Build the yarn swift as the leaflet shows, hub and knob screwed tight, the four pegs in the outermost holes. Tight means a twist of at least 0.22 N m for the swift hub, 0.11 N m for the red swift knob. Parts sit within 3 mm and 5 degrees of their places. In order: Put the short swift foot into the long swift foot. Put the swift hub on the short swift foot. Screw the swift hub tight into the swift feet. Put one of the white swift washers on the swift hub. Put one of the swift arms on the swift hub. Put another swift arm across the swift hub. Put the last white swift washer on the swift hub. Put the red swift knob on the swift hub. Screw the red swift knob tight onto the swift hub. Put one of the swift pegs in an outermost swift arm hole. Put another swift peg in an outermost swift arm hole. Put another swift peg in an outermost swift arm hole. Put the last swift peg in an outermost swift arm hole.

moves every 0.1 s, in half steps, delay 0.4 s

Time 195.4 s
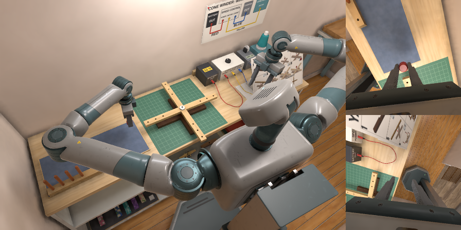C553 R610715459489599491564500423060e699651441 L452747425500600500471500596030e409672349

L626488556
L626488558
L626490558
L626494558
L623498556
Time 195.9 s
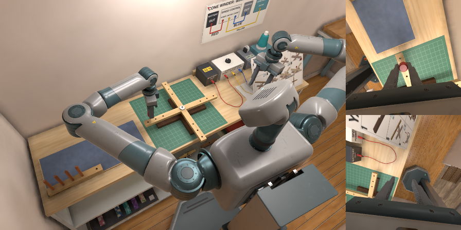C553 R610715459489599491564500423060e699651440 L478744437500600499471501596030e419671373

L617502553e593500591
L607508551
L586518541
L562528528
L535532513
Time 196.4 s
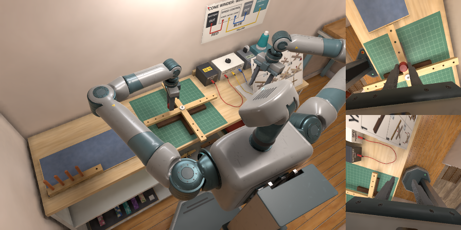C553 R610715459489599491564500423060e699651440 L503743450500600499471501596030e436670395

L516528504
hold
L500508497
hold
hold
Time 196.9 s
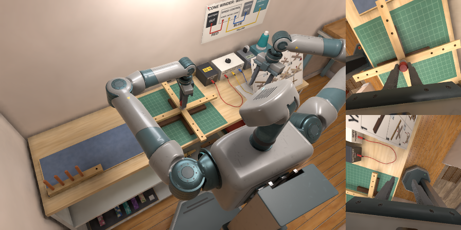C553 R610715459489599491564500423060e699651440 L518748457500600499471501596030e449672407

hold
hold
hold
hold
L497498497
L496498496
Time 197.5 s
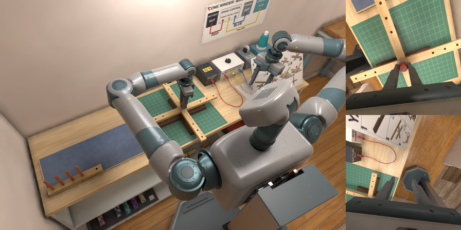C553 R610715459489599491564500423060e699651440 L518750457500600500471500596030e450674407

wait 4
L497502497
L497504497
hold
hold
hold
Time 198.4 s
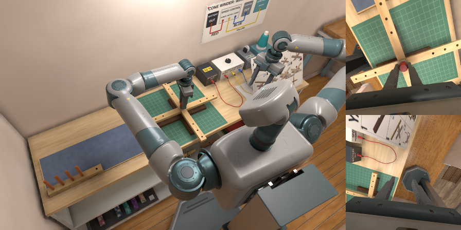C553 R610715459489599491564500423060e699651440 L518750457500600500471500596030e449674407

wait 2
L499500496
L499502496
L499504496
L499504496
L499504496
L499504496
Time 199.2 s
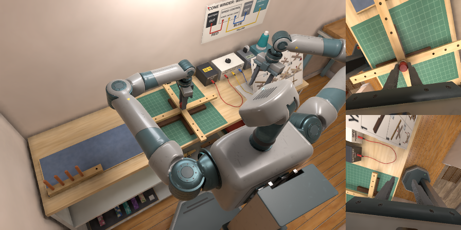C553 R610715459489599491564500423060e699651440 L518751457500600500471500596030e449674407

hold
hold
hold
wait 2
L500504497
hold
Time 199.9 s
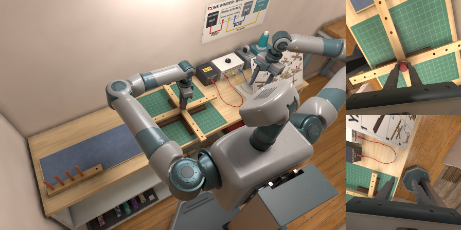C553 R610715459489599491564500423060e699651440 L518751457500600500471500596030e449675407

L500506497
hold
L500508497
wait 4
L500506497500518500500
L500506497500540500500
L499506496500572500500
L500506494500596500500e500504503
L499506496500612500500
L499506496500618500500
L499506496500620500500e500504503
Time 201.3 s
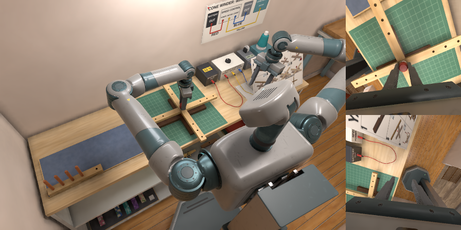C553 R610715459489599491564500423060e699651440 L518751457500600500483500598030e449675407

L499506496500620500500
L499506496500622500500
L499506496500622500500e500504503
L499506496500622500500
L499506496500620500500
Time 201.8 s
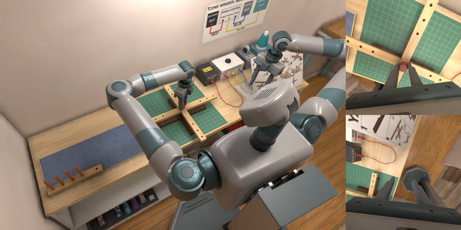C553 R610715459489599491564500423060e699651440 L518751456500600500557500582030e449675407

L497506497500620500500e499504501
L497506497500620500500
L497508497500622500500
L497508497500622500500e499504501
L497508497500622500500e503504500
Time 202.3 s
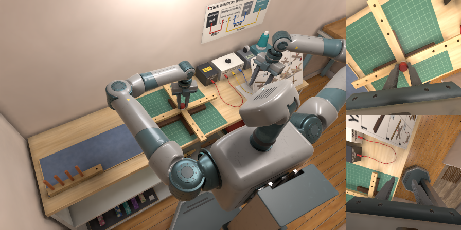C553 R610715459489599491564500423060e699650440 L517752456500600500599500512030e449675406

L497506497500620500500e500502500
L497506497500620500500
L497506497500620500500
L497506497500622500500e504504501
L499506499500622500500
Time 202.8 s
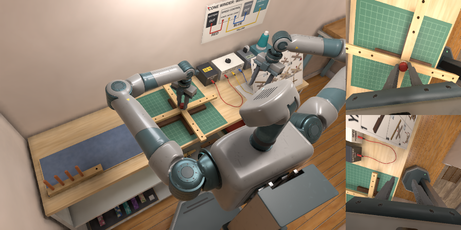C553 R610715459489599491564500423060e699650440 L517752456500600500575500433030e449674406

L499506499500622500500
L499506499500620500500
L499506499500620500500e503504503
Re496504504 L499506499500620500500
L499506499500620500500
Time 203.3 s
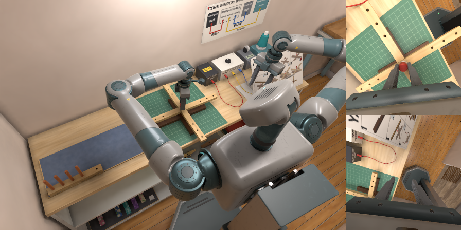C553 R610715459489599491564500423060e699650440 L517752457500600500499500400030e449674406

L499506499500620500500
L500506497500622500500e501504501
L500506497500622500500
L500504497500622500500
L501504496500620500500
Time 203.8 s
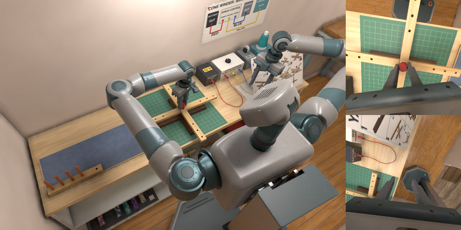C553 R610715459489599491564500423060e699651441 L517752457500600500425500434030e449674407

L501504496500620500500e503502503
L501504496500618500500
L501504496500602500500
L501504496500582500500
L501504496500552500500
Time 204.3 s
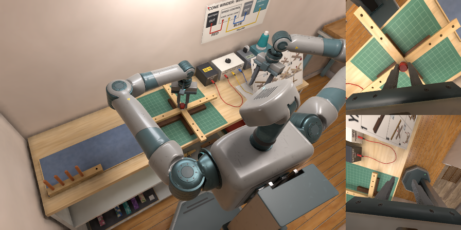C553 R610715459489599491564500423060e699651441 L518752457500600500401500512030e449674407

hold
hold
hold
hold
hold
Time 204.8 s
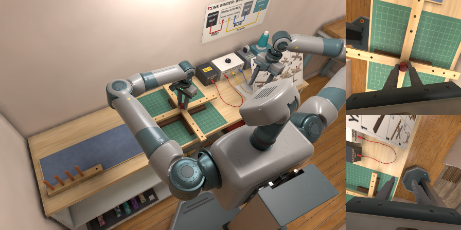C553 R610715459489599491564500423060e699651441 L518752457500600500425500566030e449674407

hold
hold
hold
L500504497500500500515
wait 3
L499496496
L497494494
L496494496500488500500
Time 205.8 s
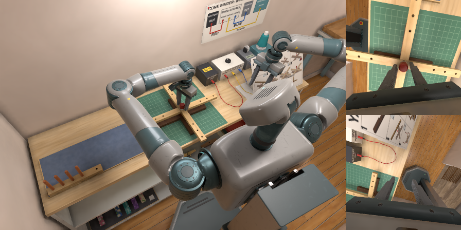C553 R610715459489599491564500423060e699651441 L518752457500600500427500568045e450675407

L496496496500468500500
Re496500501 L497498497500438500500e500498500
L499498496500406500500
L500498497500382500500
L500498497501370499500e500500500
L499498499501366499500
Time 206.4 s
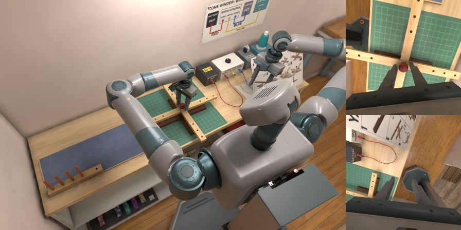C553 R610715459489599491564500423060e699651441 L517752456500600500423500564045e449674407

L499500499500366500500
L500498497500366500500e501502501
Re496504504 L500498497500364500500
L500498497500364500500e500498500
L499498496500364500500
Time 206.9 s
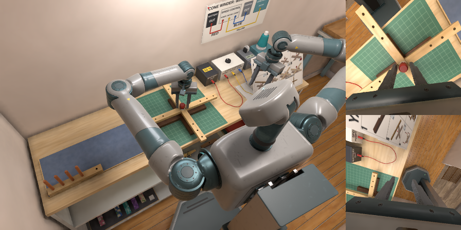C553 R610715459489599491564500423060e699651440 L517752456500600500400500491045e449674406

L499498499500364500500
L500498497500364500500e501500501
L500498497500364500500
L500498497500366500500
Re496498501 L499500496500366500500e503500503
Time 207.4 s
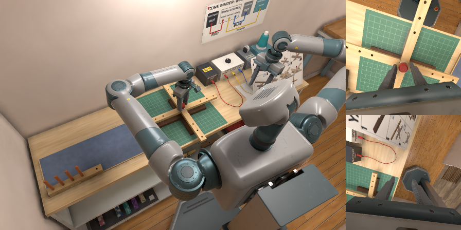C553 R610715459489599491564500423060e699651441 L517752457500600500450500413045e449674406

L499500496500366500500
L497498497500364500500
L499498499500364500500
L499498499500364500500e501502501
Re496504504 L500498497500364500500
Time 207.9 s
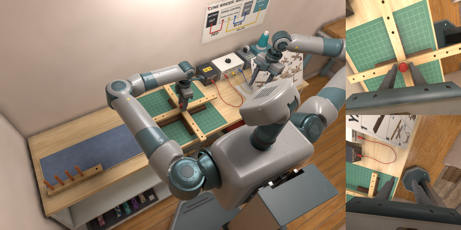C553 R610715459489599491564500423060e699650441 L517752457500600500542500409045e449674406

L500498497500364500500e500498500
L500500497500364500500
L500498497500366500500
L500498497500366500500e500502500
L500498497501366499500
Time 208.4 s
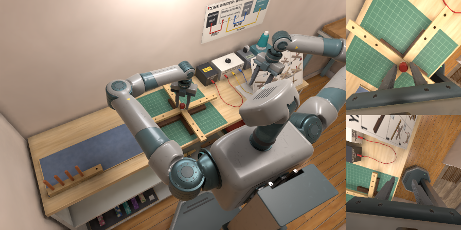C553 R610715459489599491564500423060e699650440 L517752457500600500599500483045e449674407

L499498499501364499500e499494499
L497498497501364499500
L497498497500364500500
L499498496500376500500
L500498497500396500500
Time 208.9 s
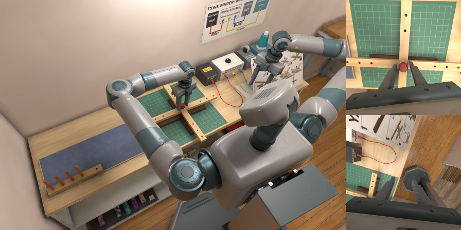C553 R610715459489599491564500423060e699651440 L517752456500600500571500571045e449674407

L500498497500428500500
L500498497500460500500
hold
hold
hold
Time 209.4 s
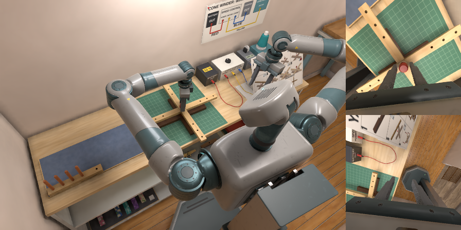C553 R610715459489599491564500423060e699651440 L517752456500600500488500599045e449674407

hold
L499498496501500499497
hold
L499498496500500500497
L499498499500500500500
L499498499500500500497
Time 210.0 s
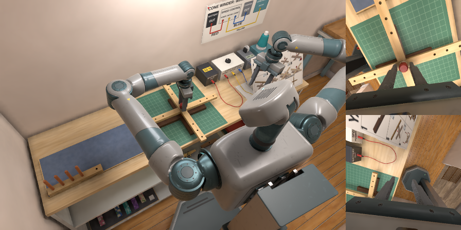C553 R610715459489599491564500423060e699651440 L517752456500600500471500596045e449675407

hold
L500498497500500500497
hold
L500498497500500500497
hold
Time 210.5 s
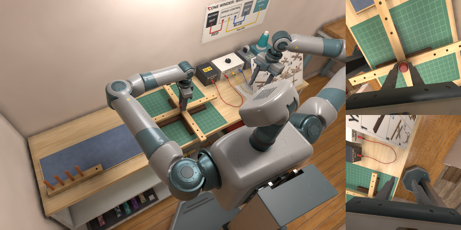C553 R610715459489599491564500423060e699651440 L517752456500600500471500596037e449675406

L499498496500500500497
hold
hold
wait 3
L500500497
L500502497500502500500
